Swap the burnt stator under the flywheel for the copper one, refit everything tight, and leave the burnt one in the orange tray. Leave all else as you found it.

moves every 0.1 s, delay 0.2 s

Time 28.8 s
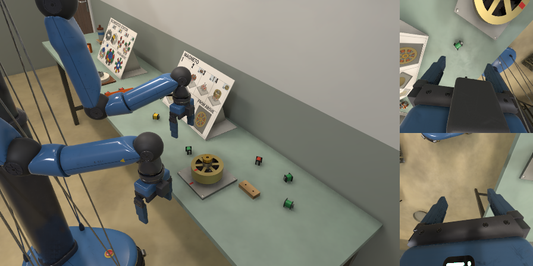C536 R467679396500600500557500582094e388628394 L483679496500600500443500418094e407644483

hold
B499501502
B496503506
B491507511
B486510516
L499500503 B482513522
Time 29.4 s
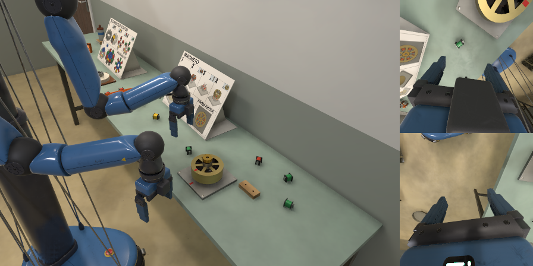C536 R468680400500600501556499583094e388628397 L481679499500600501444500417094e406644487

B478516527
B474519532
B470521537
B467522540
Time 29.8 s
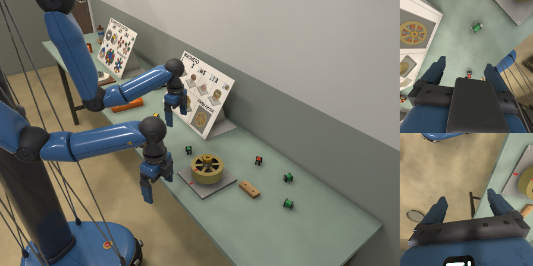C536 R468679418500600500550500587094e388628407 L474679518500600500450500413094e401644497

B464524543
B462526547
B460527550
B458528551
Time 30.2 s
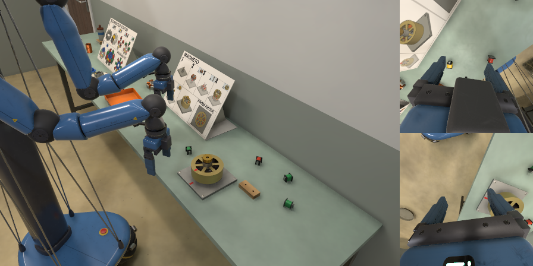C536 R464680450500600500539500592094e386628428 L458680550500600500462500408094e388644520

R499499500 B457529552
B457529552
B457529552
B458529552
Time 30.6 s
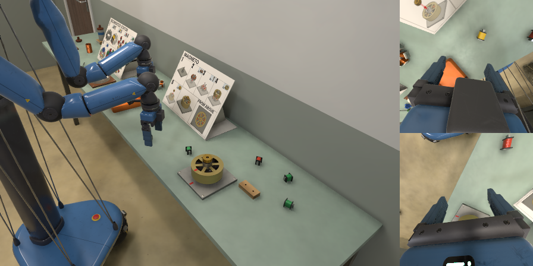C536 R453679489500600500524500597094e380628455 L431680587500600500477500403094e368644546

B459528551
B460527549
B462526545
B465524543
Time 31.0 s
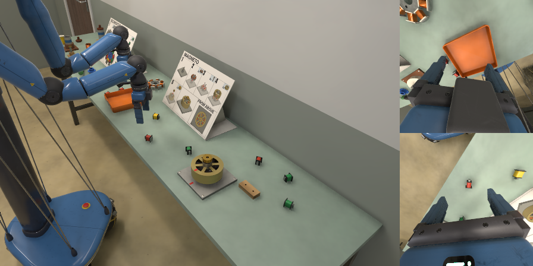C536 R437679526500600500508500600094e370628481 L399680620500600500492500400094e344644568

B468522540
B472520536
B475518531
B479515526
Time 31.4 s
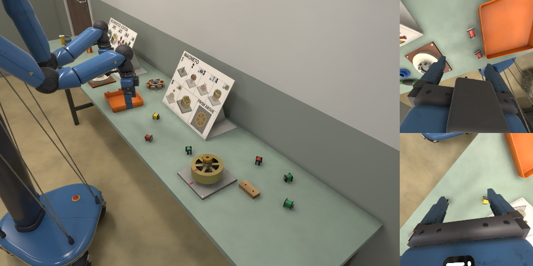C536 R419679554500600500495500600094e359628501 L370680642500600500505500400094e320644584

B483512521
B488509516
B492506510
B496503504
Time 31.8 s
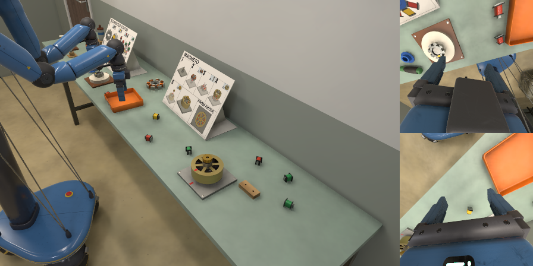C536 R407679569500600500487500599094e350628513 L351680653500600500513500401094e305644592

B499503503
B499506506
B498511511
B497516517
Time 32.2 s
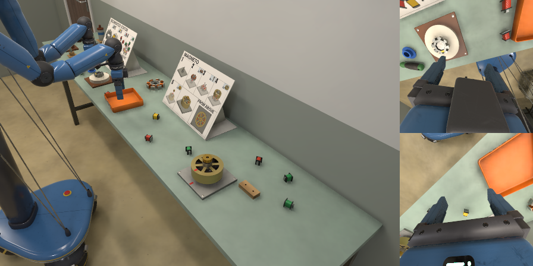C536 R405679572500600500486500599094e348628516 L348679655500600500515500401094e301644595

B496522522
B494527526
B494530531
B493534535
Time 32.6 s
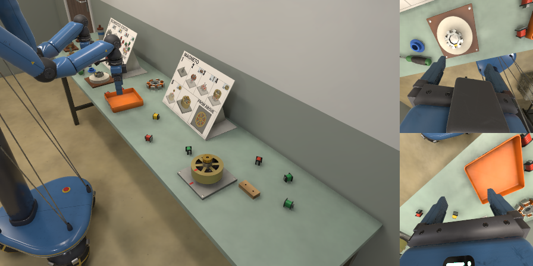C536 R400679587500600500480500598094e346628526 L338679666500600500520500402094e296644602

B492537539
B491541542
B490543545
B490546547
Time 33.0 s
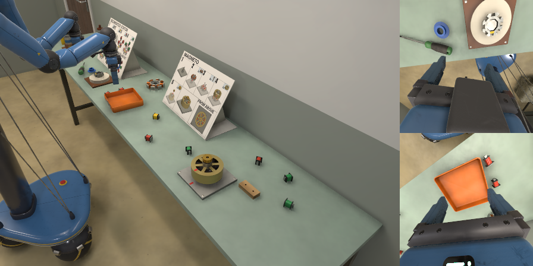C536 R387679614500600500469500595094e341628547 L317679686500600500531500405094e282644617

B489547549
B489548550
B489549551
B489549551
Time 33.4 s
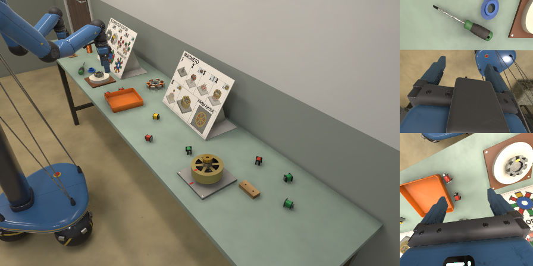C536 R365679648500600500456500590094e330628574 L285680710500600500545500411094e262644635

B489549551
B489548550
B489546548
B490544546
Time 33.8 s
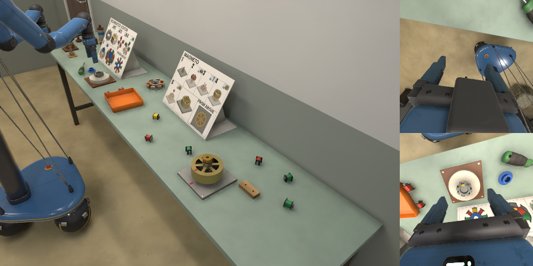C536 R336679681500600500442500581094e313628601 L248680728500600500558500419094e237644651

B491542543
B492539540
B492536537
B493532533
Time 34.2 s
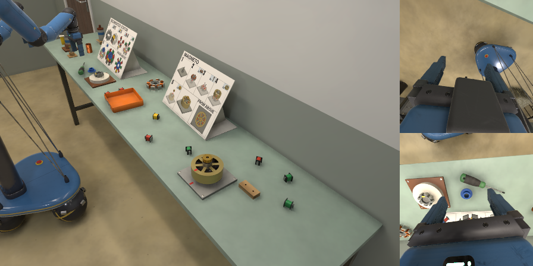C536 R307679705500600500431500573094e295628624 L213680740500600500569500428094e212644662

B494528529
B496523524
B497519519
B497514515
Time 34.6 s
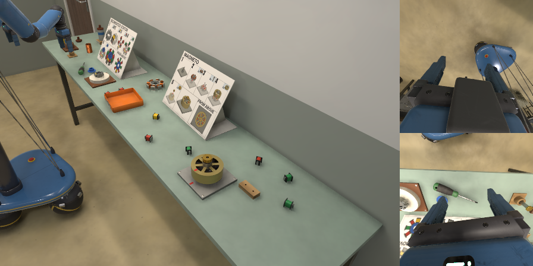C536 R285679720500600500425500566094e280628638 L187680745500600500576500435094e193644668

B498509510
hold
hold
hold
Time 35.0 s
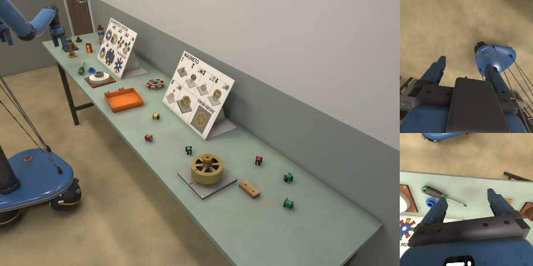C536 R275679725500600500422500563094e272628644 L177680746500600500578500438094e185644670

hold
hold
hold
R503502499500508500461
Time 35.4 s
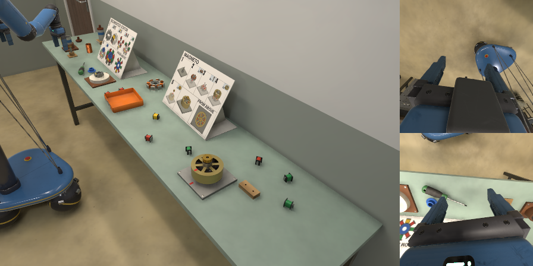C536 R276679724500600500422500563094e272628645 L178679746500600500578500438094e185644670

R509505498500519500500
R517509496500533500500
R524512495500544500500
R526513493500549500500
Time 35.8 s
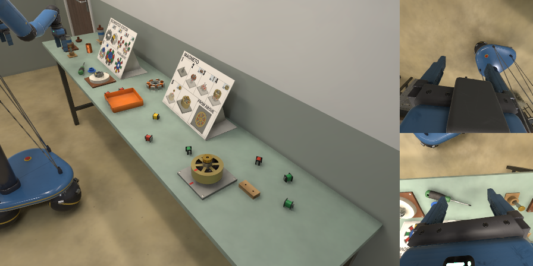C536 R278681724500600500436500577094e273628644 L177680746500600500578500438094e184644670

R525514492500551500500
R524514492500552500500
R524514491500552499500
R524514491500552499500
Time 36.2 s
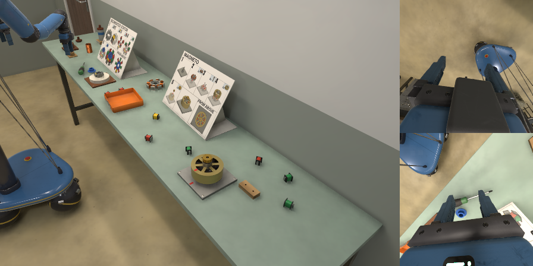C536 R290687721499600500507500600055e277629642 L178679746500600500578500438094e185644670

R524514490500552500500
R524514490501551500500
R522513489500548499500
R516510490500537499500
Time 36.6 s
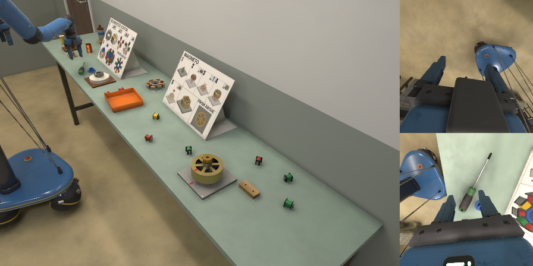C536 R301693717500600500576500565055e281630640 L178679746500600500578500438094e184644670

R510506494500525500500
R505502497500512500500
hold
R500500500
